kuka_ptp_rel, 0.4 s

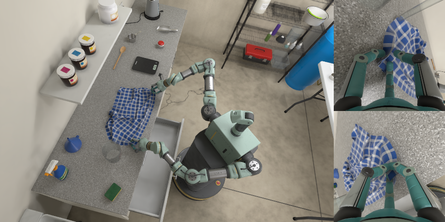R joints 69 131 -88 124 74 -46 -117, 212 -679 967, 50 -41 -76, -59 49 -65, 0, tips 0 -6 146, 7 0 147, -8 5 146. L joints 77 -18 -89 61 57 -45 -130, 556 -362 932, 46 -69 -56, 31 -47 83, 25, tips 0 20 147, 17 -10 147, -19 -10 146. Torso joints 333. Camera 765 154 2348, -34 -38 -86, -84 53 10

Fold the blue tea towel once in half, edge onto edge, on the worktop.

R: GRIP(39.0)
L: PTP_REL {A1 -0.41, A2 0.29, A3 -0.15, A4 0.46, A5 -0.65, A6 0.02, A7 0.41}
L: GRIP(8.7)
L: SET_thumb({thumb_x 0.0, thumb_y -6.3, thumb_z 0.0})
L: SET_index({index_x -5.5, index_y 3.3, index_z 0.2})
L: SET_middle({middle_x 6.2, middle_y 3.0, middle_z 0.5})
